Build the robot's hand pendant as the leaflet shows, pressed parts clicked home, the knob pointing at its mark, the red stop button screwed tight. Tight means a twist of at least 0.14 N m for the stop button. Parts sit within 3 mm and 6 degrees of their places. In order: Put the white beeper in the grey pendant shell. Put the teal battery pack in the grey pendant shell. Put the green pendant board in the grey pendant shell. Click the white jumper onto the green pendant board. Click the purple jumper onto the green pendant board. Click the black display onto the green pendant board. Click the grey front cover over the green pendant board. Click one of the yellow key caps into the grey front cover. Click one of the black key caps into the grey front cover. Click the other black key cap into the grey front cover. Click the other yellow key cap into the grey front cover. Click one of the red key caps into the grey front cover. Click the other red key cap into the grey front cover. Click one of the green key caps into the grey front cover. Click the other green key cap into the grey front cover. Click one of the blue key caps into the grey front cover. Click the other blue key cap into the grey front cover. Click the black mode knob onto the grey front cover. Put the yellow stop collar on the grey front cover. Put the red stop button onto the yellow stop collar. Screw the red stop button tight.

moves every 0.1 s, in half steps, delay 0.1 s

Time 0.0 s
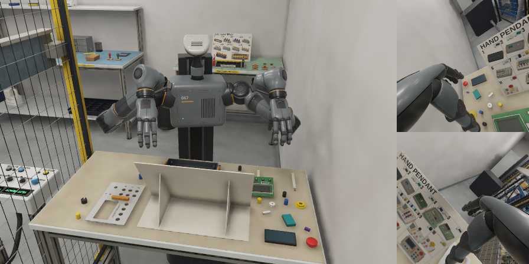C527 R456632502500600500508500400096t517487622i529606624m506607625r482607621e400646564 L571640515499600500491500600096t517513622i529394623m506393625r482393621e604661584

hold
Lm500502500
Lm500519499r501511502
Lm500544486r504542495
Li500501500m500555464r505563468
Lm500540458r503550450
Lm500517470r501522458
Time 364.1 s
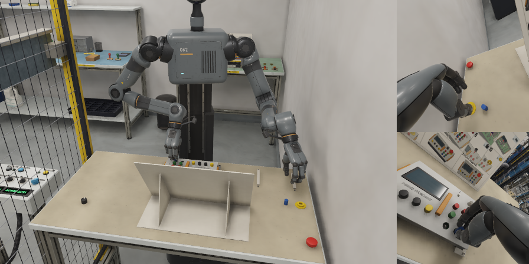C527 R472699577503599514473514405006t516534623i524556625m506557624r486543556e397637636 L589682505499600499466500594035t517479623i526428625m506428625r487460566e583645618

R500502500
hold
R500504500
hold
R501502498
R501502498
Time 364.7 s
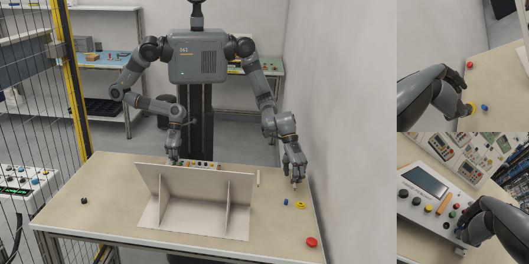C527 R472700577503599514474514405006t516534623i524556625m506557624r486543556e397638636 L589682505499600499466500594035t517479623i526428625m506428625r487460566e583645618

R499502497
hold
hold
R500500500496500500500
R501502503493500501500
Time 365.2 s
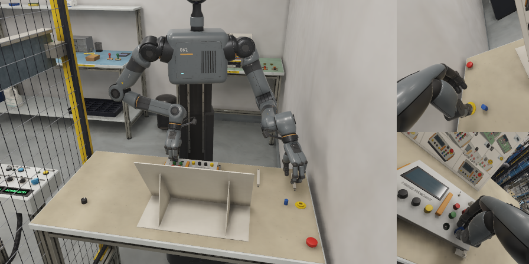C527 R472700576503599513474514405006t516534623i524556625m506557624r486543556e397638636 L589682505499600499466500594035t517479623i526428625m506428625r487460566e583645618

R500502504490500502500
R502502505488500503500
R501502507488500503500
R502502505488500501500
R500502504491500500500
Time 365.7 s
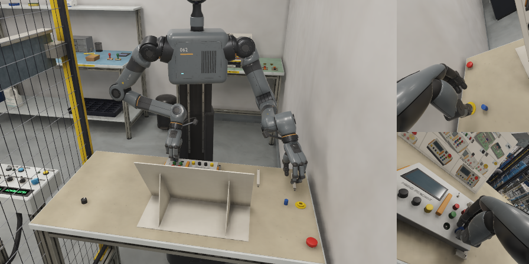C527 R472701577500600503473503404006t516534623i524556625m506557624r486543556e397637638 L589682505499600499466500594035t517479623i526428625m506428625r487460566e583645618

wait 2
R500500500
hold
Rt503526489i499484493m500488494
R501502498t504532485i498481491m500485492
R499504497t505533484i498480491m500484491
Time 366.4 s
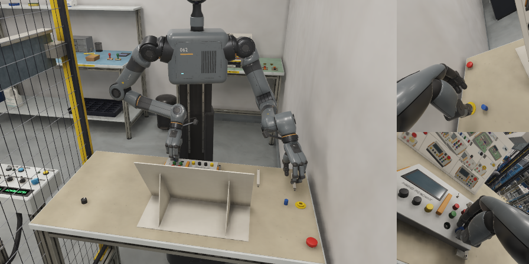C527 R472701577500600500473500404006t516534623i524556625m506557624r486543556e397637639 L589682505499600499466500594035t517479623i526428625m506428625r487460566e583645618

R499506497
R498508499
R501508498
R501508498
R498512499
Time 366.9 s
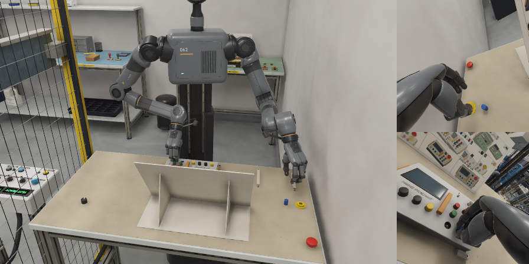C527 R472702577500600500473500404005t516535623i524555625m506557624r486543556e397637639 L589681505499600499466500594035t517479623i526428625m506428625r487460566e583645618

R498514499
Re497500492
hold
hold
R498506499
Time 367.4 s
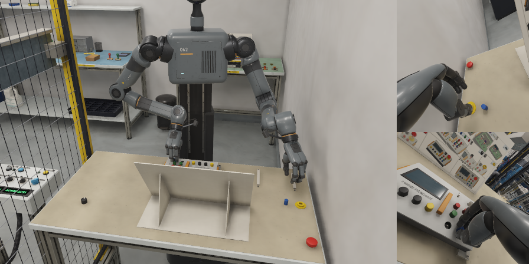C527 R472703577500600499473500404005t516534623i524555625m506556624r486543556e397637638 L589682505499600499466500594035t517479623i526428625m506428625r487460566e583645618

R498502499
R498498499
R500496500
R501496498
hold
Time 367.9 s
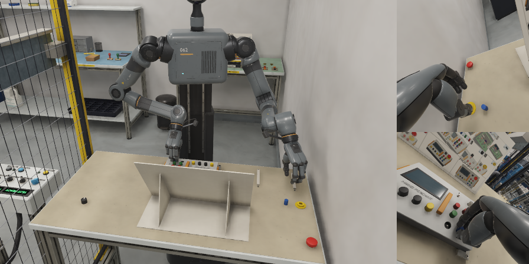C527 R472702577500600500473500404005t516534623i524555625m506557624r486543556e397637638 L590682505499600499466500594035t517479623i526428625m506428625r487460566e583645618

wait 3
R500500500t504526490i499486494m500488494
Rt501509497i500495498m500496498
Rt500499500i500501500m500501500
Rt500499500i500501500
Rt500499500i500502500m500502500
Rt500499500i500502500m500502500
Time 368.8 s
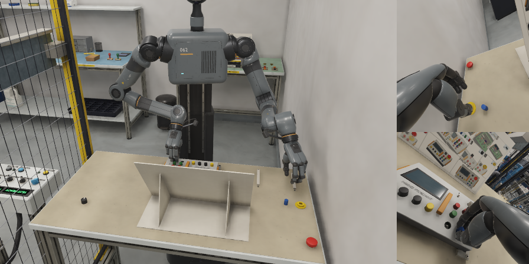C527 R472702577500600500473500404010t516531624i524557625m506558624r486543556e397637638 L589682505499600499466500594035t517479623i526428625m506428625r487460566e583645618

Rt500498500i500503500m500504500
Rt500498499m500503500
hold
Rt500501500
hold
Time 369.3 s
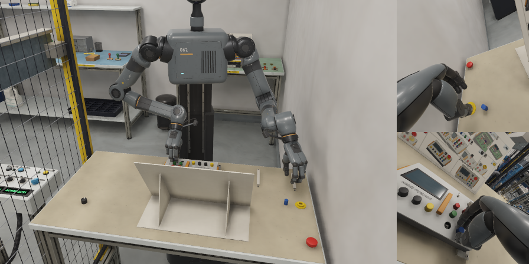C527 R472702577500600500473500404015t516529623i525560625m506561624r486543556e397637638 L589682505499600499466500594035t517479623i526428625m506428625r487460566e583645618

R500496500
R498488499t501500500i500504500m500503500r500499502
R498482499m500502500r500499505
R500480500t501500500r500499505
R500486500r500499505
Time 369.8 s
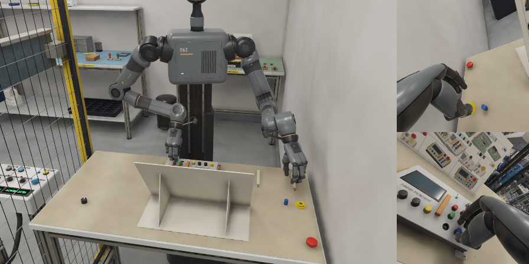C527 R472699577501600500473500404017t516530623i525563625m506563624r487542560e396637638 L589682505499600499466500594035t517479623i526428625m506428625r487460566e583645618

Rr500499505
Rr500499504
Rr500499503
R498498499
R489494495500504500500
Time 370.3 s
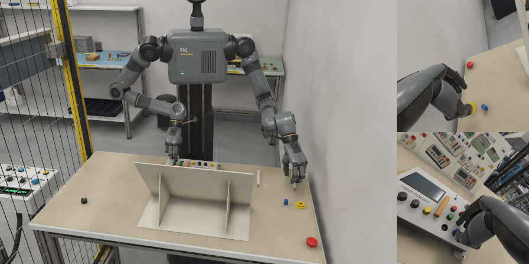C527 R471698577500600500473500404017t517530623i525564625m506563624r487540566e396637638 L589682505499600499466500594035t517479623i526428625m506428625r487460566e583645618

R475490491500508500500t500498500i500502499m500502500
R456486481500512500500
R439486471500518500500t500497500i500503500m500503500e474476500
R427488468500524500500
R419492465499526502500t500497500i500503500m500503500
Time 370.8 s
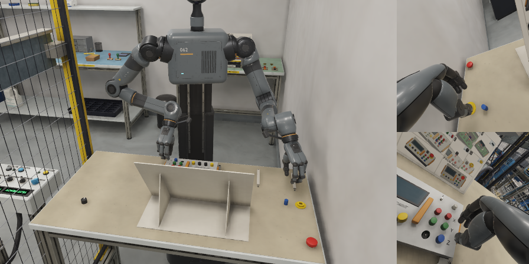C527 R461695572501600500462501407022t517527623i525566624m506566624r487540566e392633639 L589682505499600499466500594035t517479623i526428625m506428625r487460566e583645618

R418492462499526502500i500502500e476472500
R418492462500524500500t500497500i500503500m500503500
R421492461500526500500
R425496463499528502500t500498500i500502500m500502500
R430498461499528502500e493498490
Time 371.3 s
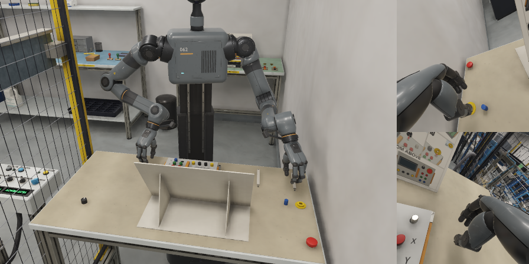C527 R439693561501600500441501419029t516524623i526570625m506570624r487540566e386626640 L589682505499600499466500594035t517479623i526428625m506428625r487460566e583645618

R437498459499530502500t500498500i500501500m500502500
R438500457499532502500i500501500
R439502456500532500500t500498500i500502500m500502500
R440502456500532500500e510514476 L500506500
R440502456499532502500t500498500i500502500m500501500 L500514500
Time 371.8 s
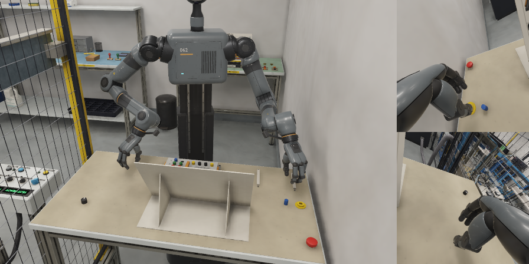C527 R421693549501600500420501440034t516522623i526572625m506572624r487540566e387628637 L590682505499600499466500594035t517479623i526428625m506428625r487460566e583645618

R440502456499532502500m500501500 L500524500
R440500458500532500500t500498500i500502500m500502500 L502532501
R442496457500532500500e510514463 L500536500
R444496458499532502500t500498500i500502500m500502500 L499538502
R445500461499532502500 L499538502
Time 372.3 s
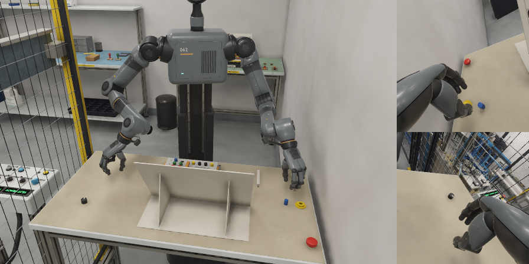C527 R405693537501600500406501467039t516520623i526575625m506575624r487540566e390632629 L589689505499600500466500594035t517479623i526428625m506428625r487460566e582646618

R447502461500532500500t501498500m500501500 L499538502
R451504463502532501500 L497536501
R453508462501532503500i500501500m500501500 L497532503
R459510458499532502500 L497520501
R466510459500532500500t500499500i500501500m500501500 L500512500
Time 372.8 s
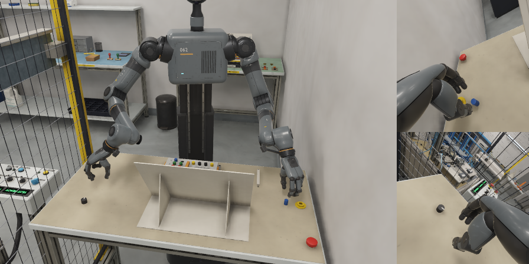C527 R391695526500600500400500497042t517518623i526576625m506576624r487540566e395636617 L589699505499600500466500594035t517479623i526428625m506428625r487460566e580647619

R470508459500532500500e523500438
R471508457499532502500t500499500i500501500m500501500
R468506458499532502500
R469506460500530500500t500499500i500501500
R471506466499528502500
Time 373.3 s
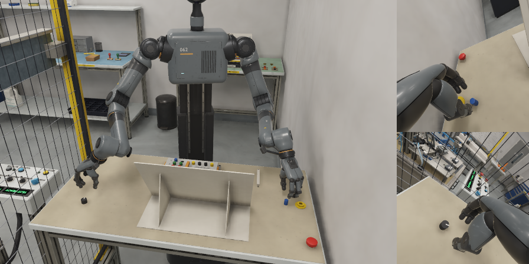C527 R383697514500600500404500527044t517517623i526577625m506577624r487540566e402636600 L589700505499600499466500594035t517479623i526428625m506428625r487460566e580647619

R476506470499526502500
R485502480498518499500
R492500488498508499500
R495500496499504502500
R498498499
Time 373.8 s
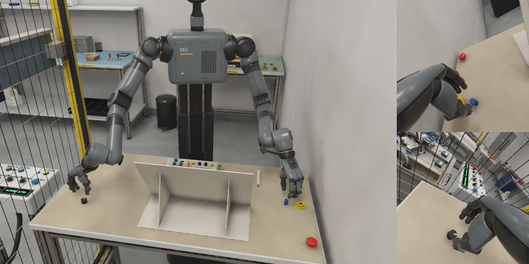C527 R378698508501600500410501543045t517516623i526578625m506578624r487540566e408633588 L589700505499600499466500594035t517479623i526428625m506428625r487460566e580647619

hold
hold
L500504500
L502512501
L502520501
L502526501t500497500i500502500m500503500
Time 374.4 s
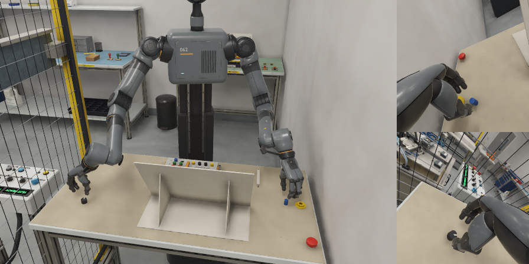C527 R378698508500600500410500543045t517516623i526578625m506578624r487540566e408633587 L589701505499600499466500594035t517479623i526428625m506428625r487460566e580647619

L500530500i500501500m500502500
L497532501t501489498i500505499m500505498r500500498
L497526501t500498500i500501500m500501500r500500501
L498516499t501493499i500504500m500504499r500500499
L498510499t500504501i500499501m500499501r500500501
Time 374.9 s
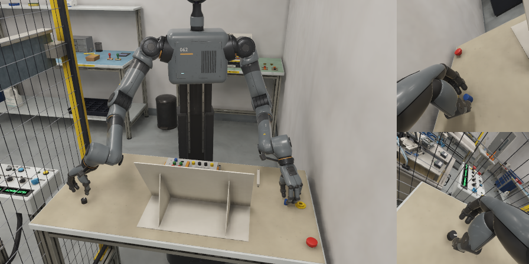C527 R378698508500600500410500543045t517516623i526578625m506578624r487540566e408633587 L589708505499600500466500594024t517472623i526431624m506432624r487460566e578647618

L498506499
hold
hold
Lt500498500i500504500m500503500
L502500501t500495500i499506500m500505500
